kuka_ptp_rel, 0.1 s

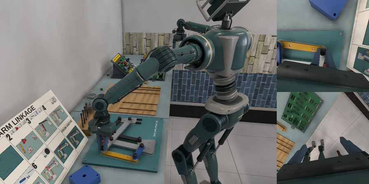R joints 89 43 -76 80 -93 103 -143, 537 -267 240, 0 0 -100, 0 -100 0, 110. L joints 57 110 -104 71 -66 51 -111, 109 743 50, -4 8 -100, 90 44 0, 17. Torso joints 429. Base. Camera -557 1097 652, 69 -58 -42, -65 -76 -1

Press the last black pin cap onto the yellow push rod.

R: PTP_REL {A1 -0.05, A2 0.16, A3 0.03, A4 0.04, A5 0.03, A6 -0.06, A7 -0.12}
L: PTP_REL {A1 -0.31, A2 0.68, A3 0.95, A4 0.73, A5 -0.54, A6 0.48, A7 0.40}
L: GRIP(8.9)
